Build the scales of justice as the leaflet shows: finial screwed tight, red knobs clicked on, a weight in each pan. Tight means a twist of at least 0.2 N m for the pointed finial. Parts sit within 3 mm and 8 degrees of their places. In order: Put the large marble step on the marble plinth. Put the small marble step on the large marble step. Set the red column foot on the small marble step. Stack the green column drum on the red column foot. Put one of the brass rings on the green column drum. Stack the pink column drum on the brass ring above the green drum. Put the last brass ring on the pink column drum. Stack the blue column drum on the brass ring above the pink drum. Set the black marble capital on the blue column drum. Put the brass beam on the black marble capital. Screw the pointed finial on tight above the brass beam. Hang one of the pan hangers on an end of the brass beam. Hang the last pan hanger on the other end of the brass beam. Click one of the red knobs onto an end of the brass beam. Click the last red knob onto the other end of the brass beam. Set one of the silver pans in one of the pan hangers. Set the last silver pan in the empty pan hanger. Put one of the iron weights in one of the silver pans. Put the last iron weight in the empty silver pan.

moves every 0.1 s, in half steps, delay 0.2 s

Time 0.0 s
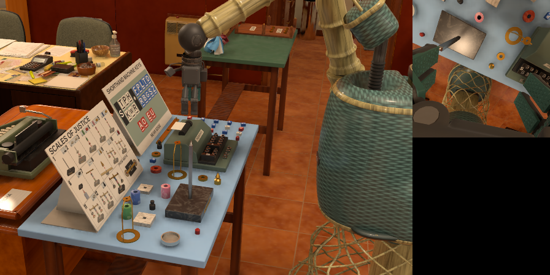C525 R493668666501600500507500600112e596563705

hold
R500498500
R500490500e500492500
R500482500e500482500
R501474498e500472500
R501466498e500464500
R500458500e500458500
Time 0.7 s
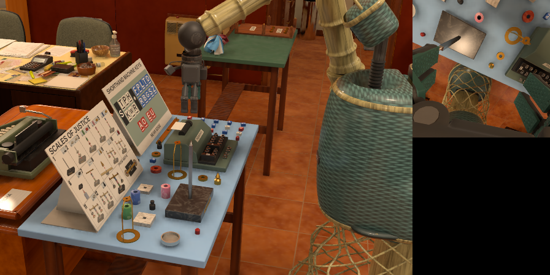C525 R493666666501600500507500600112e596562705

R500452500e502456501
R500448500e504456501
R500450500e504456501
R500456500e500458500
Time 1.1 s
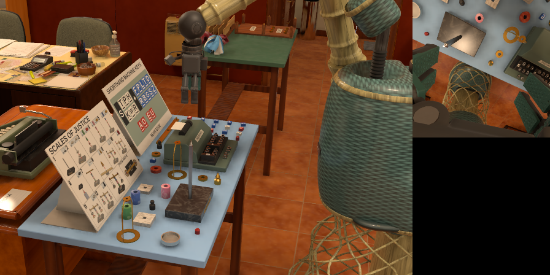C525 R493656666501600500507500600112e596551706

R500460500e500458500
R500458500e500458500
R501456498e500458500
R501458498e500458500
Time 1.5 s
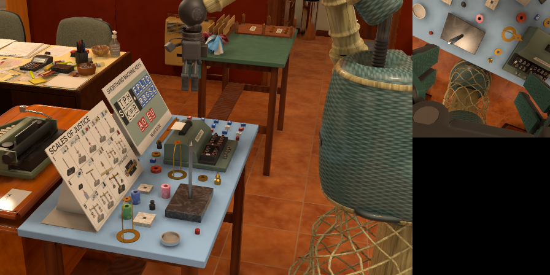C525 R493647666501600500507500600112e596544706

R500458500e500458500
R500460500e500458500
R500458500e500458500
R500458500e500458500
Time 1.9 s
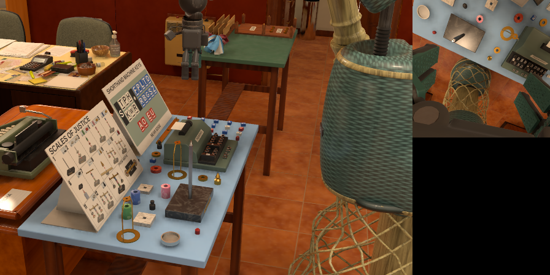C525 R493637666501600500507500600112e597533706

R500456500e500458500
R501458498e500458500
R501458498e500458500
R500460500e500458500
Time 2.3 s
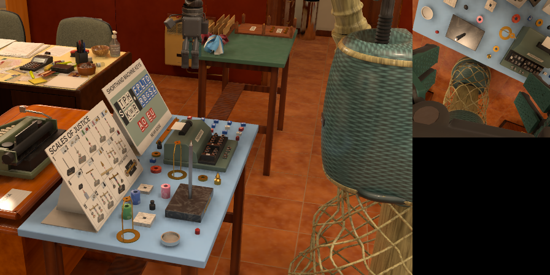C525 R493628666501600500507500600112e597524706

R500458500e500458500
R500458500e500458500
R500458500e500458500
R500460500e500458500
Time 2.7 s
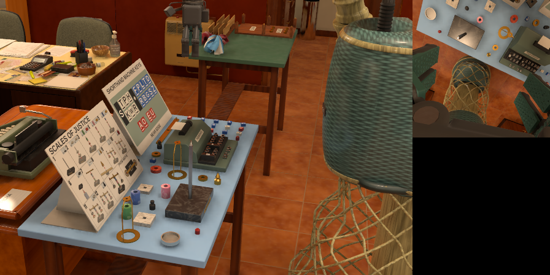C525 R493620666501600500507500600112e597517706

R500458500e500458500
R501458498e500458500
R501458498e500458500
R500458500e500458500
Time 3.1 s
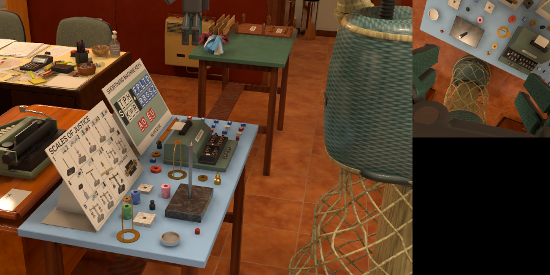C525 R493611666501600500507500600112e596508706

R500458500e500458500
R500462500e499458502
R500468500e496460499
R500476500e497468498
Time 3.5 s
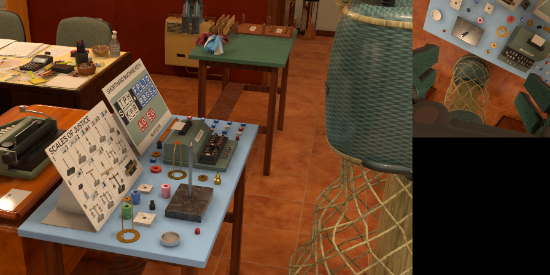C525 R493602666501600500507500600112e596499706

R501486498e498480499
hold
hold
hold
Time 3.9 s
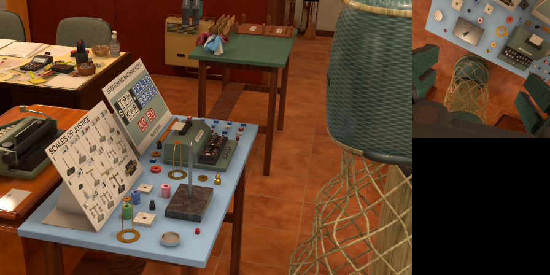C525 R493597666501600500507500600112e596492705

B500500502
R500498500 B501500508
B501500517
B501500526
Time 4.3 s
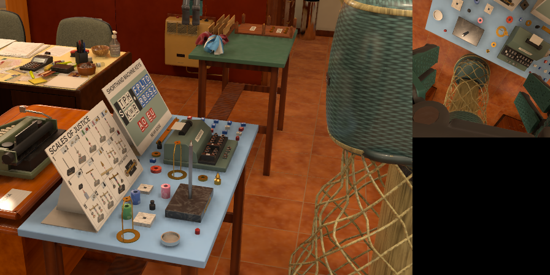C525 R493597666501600500507500600112e596492705

B502500534
R501498496 B503500541
B503500548
R500500497 B504500555
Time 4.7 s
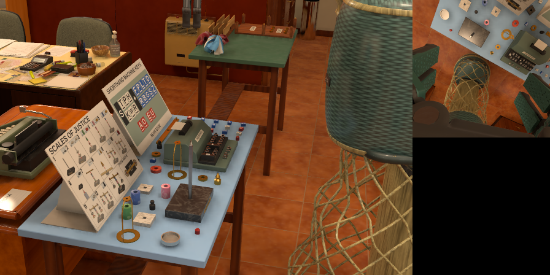C525 R493597655501600500500500600112e592492701

B504500562
B504500568
B505500572
R502498497 B505500576
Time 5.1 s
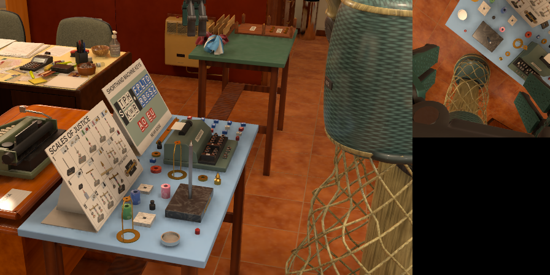C525 R495597629501600500484500599112e586492691

B505500580
B506500582
B506500583
B505500584
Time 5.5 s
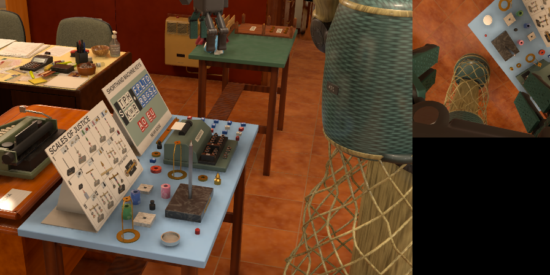C525 R505597594501600500462500593112e580492675

B505500584
B506500582
B506500580
B505500578
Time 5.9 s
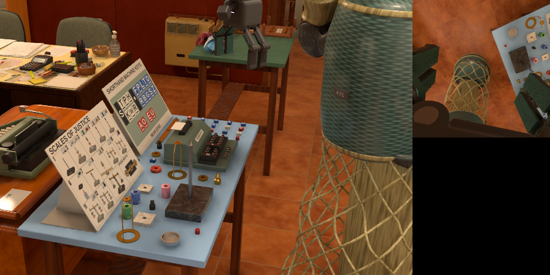C525 R525597560500600501441500580112e577492657

B505500574
B505500569
B505500564
R499500502 B504500558
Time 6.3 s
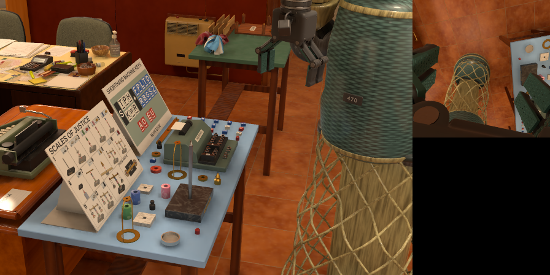C525 R550597533500600501424500565112e579492639

B503500551
B503500544
R500498503 B503500537
B502500529
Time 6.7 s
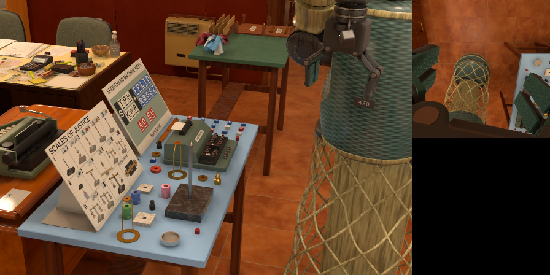C525 R573597517500600501413500550112e582492627

R497500500 B501500520
B501500511
R498498503 B502500503
B508500500
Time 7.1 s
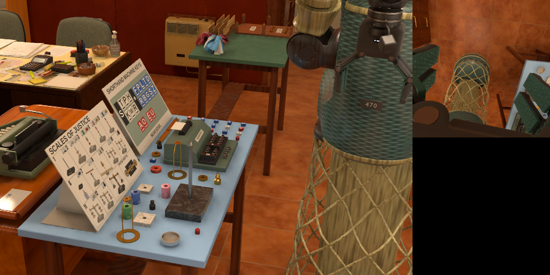C525 R586597511500600501409500542112e585492621

B517500500
B527500501
B536500502
B545500502
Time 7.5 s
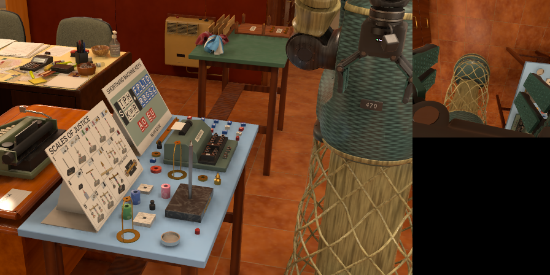C525 R585596508500600500409500542112e584492618

B552500502
B558500502
B562500502
R500502497 B564500502
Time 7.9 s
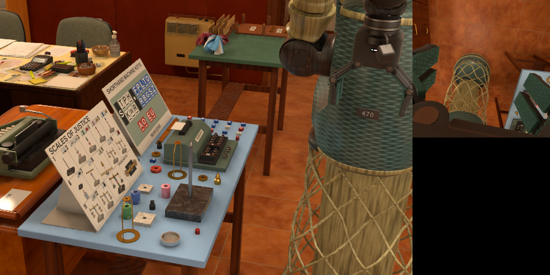C525 R578596491500600500409500541112e576492600

B564500502
B564500502
B561500501
B556500501
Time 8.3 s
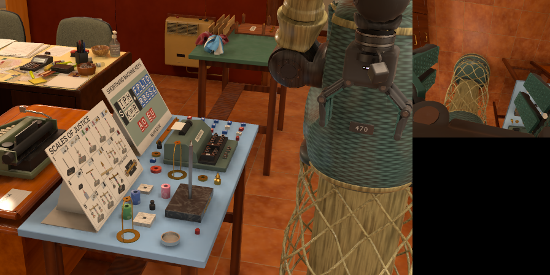C525 R567597465500600501409500541112e565492576

B550500501
B542500501
B533500501
B524500501
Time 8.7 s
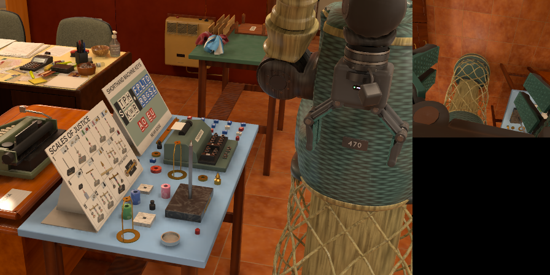C525 R557597440500600501409500541112e554492549

B514500500
B505500498
B500500493
B499500486
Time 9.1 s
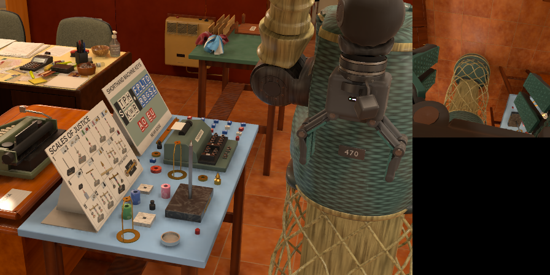C525 R554597432500600501408500540112e552492543

B499500479
R496502499 B499500473
B500500467
B500500461
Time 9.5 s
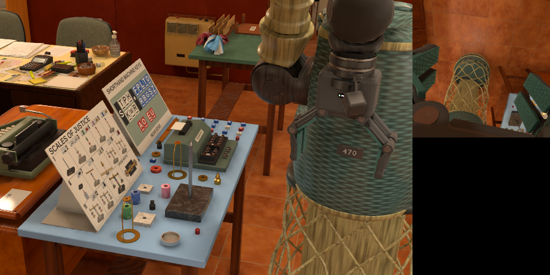C525 R550597435500600501410500543112e550492545

B499500455
B499500449
R499498502 B500500443
B500500438
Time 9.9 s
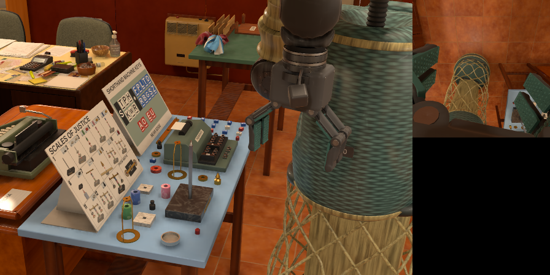C525 R533597443500600501415500553112e546492552

B500500434
B500500430
B500500426
R499500502 B500500423
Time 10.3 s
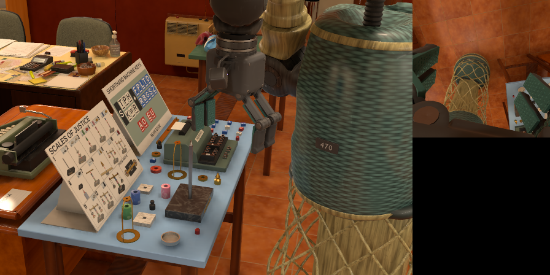C525 R509597459500600501426500568112e542492564

B500500420
B500500418
B500500416
B500500415
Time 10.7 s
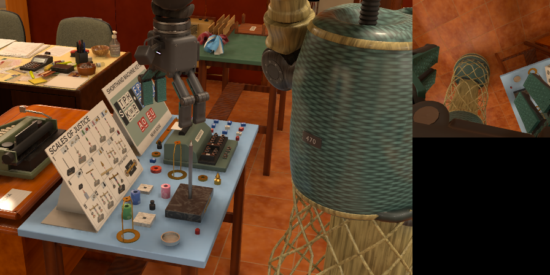C525 R483597485500600501444500583112e539492580

B499500414
B499500414
B500500415
B500500416
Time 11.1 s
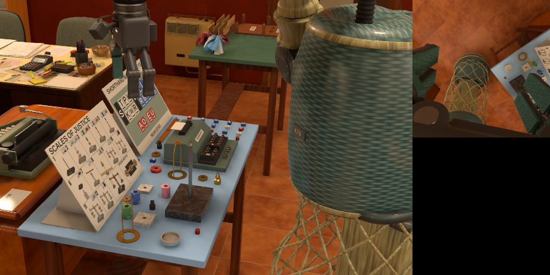C525 R462597520501600500466500594112e541492597

B500500418
B500500420
B500500423
B500500426
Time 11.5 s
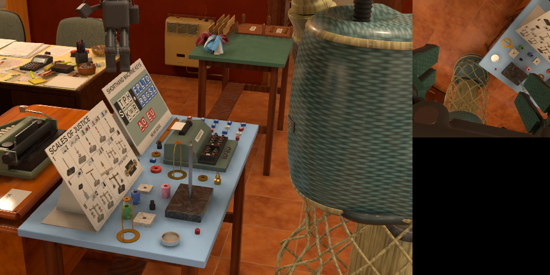C525 R451597558501600500491500600112e547492614

B500500430
B500500434
B500500439
R500500497 B500500444
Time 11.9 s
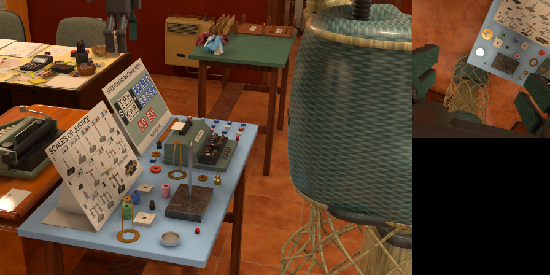C525 R450597598501600500516500599112e557492629

B500500450
R500500497 B500500455
B500500461
B500500468
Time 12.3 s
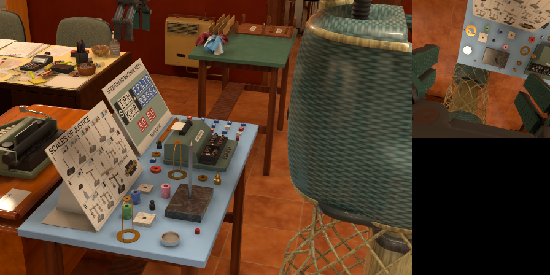C525 R454597621501600500530500595112e563492635

R500500497 B499500475
B499500481
B500500488
R500498497 B500500495
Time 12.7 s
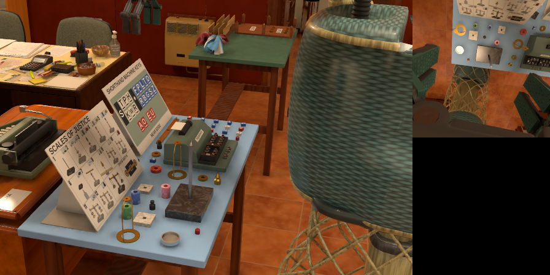C525 R459597637501600500540500592112e570492640

hold
R500500497
hold
hold
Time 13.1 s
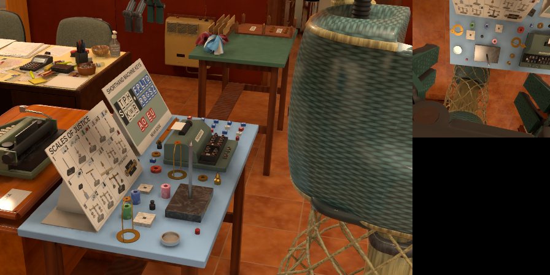C525 R460597639501600500541500591112e570492640

hold
hold
hold
R503504500501500498500
R504512501e492502507
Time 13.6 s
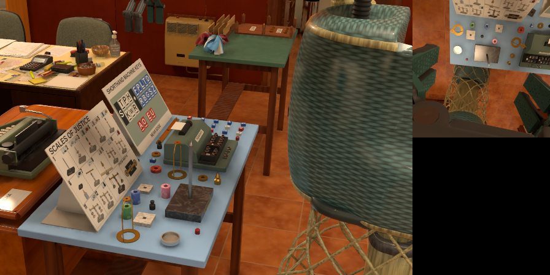C525 R460597638501600500541500591112e570492640

R503518502502498497500e488504513
R504522505502498494500e484506515
R506528505503498492500e480510517
R509534504506498492500e477510520
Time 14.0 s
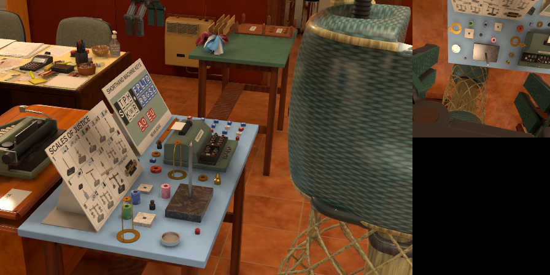C525 R461600639503600501540498591112e569492641

R509540504507496490500e473512522
R511544506506496489500e469514524
R514548508507494488500e468516529
R514552508508494489500e465518534
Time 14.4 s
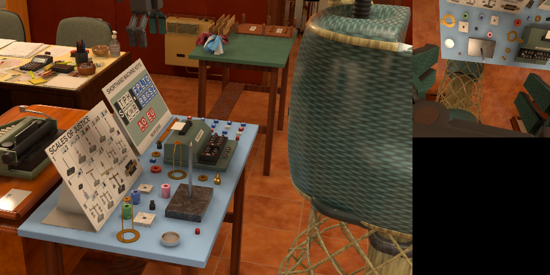C525 R463607640509599505538491592112e564494645

R516554509508494489500e464522535
R516558509510492487500e460524537
R517560508511492488500e457528540
R516562509511490488500e456530542
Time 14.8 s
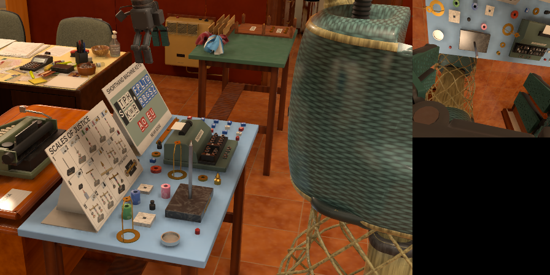C525 R466619642518598512533483593112e557498652

R516562509510490490500e455534543
R517564508512490491500e453538545
R515564506510488493500e454542548
R514564505510486493500e453546549
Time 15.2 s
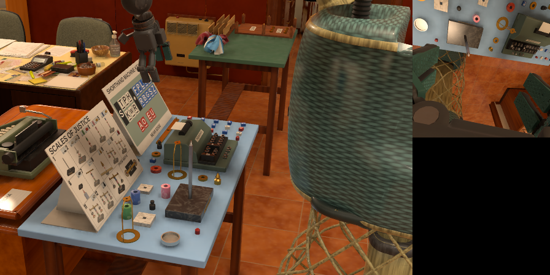C525 R470634644525594523523471593112e545507664

R511564506511486496500e453550549
R509566504510486497500e453554549
R509566502510486500500e454558551
R507564498509486502500e454562551
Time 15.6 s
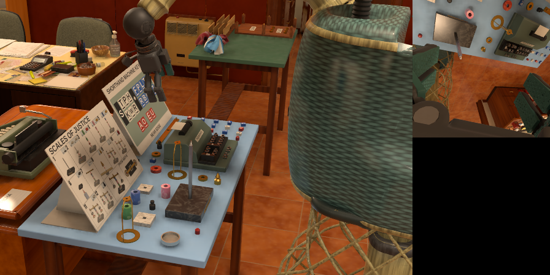C525 R472648646526591532512464592112e535518675

R504562495508486503500e457566553
R502562494505486506500e459568551
R499562492504486508500e461570551
R497558488503486512500e464572551
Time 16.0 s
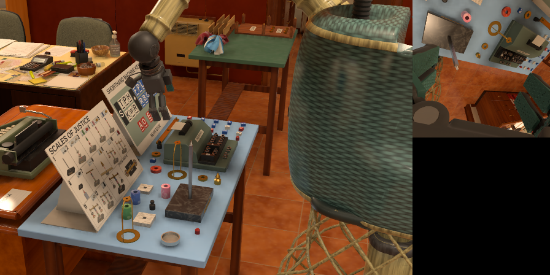C525 R473660645521589540504458591112e527528683

R496556485502486514500e467576550
R496554482499488514500e471578548
R494552478498490516500e473580545
R490548477497492518500e476582545
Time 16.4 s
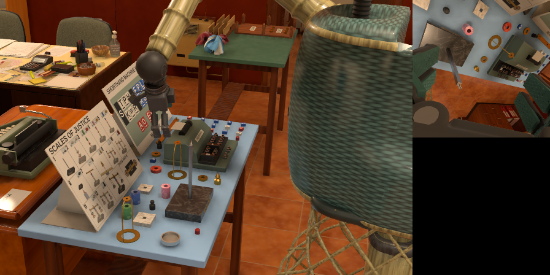C525 R472673643510590543499456590112e520544694

R491544476494492521500e480582543
R490540473493492522500e485582544
R490536473493494522500e487582540
R489534472492496521500e490580537
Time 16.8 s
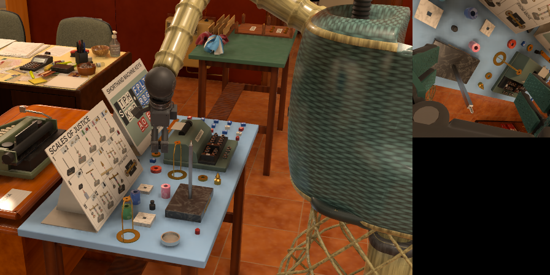C525 R470683638495591541499459591112e514561703

R487530470489498522500e494580535
R489524472488500523500e498578536
R489520474488500523500e500576533
R489516474488500523500e501574526
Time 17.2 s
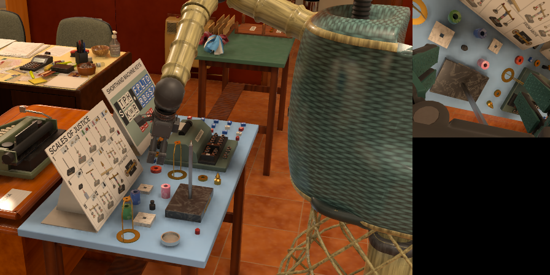C525 R467690631479591535503465594112e512579711

R491514476489502522500e504572528
R490510477487504520500e507568528
R490508480487504520500e508564523
R492506481487504520500e509558522
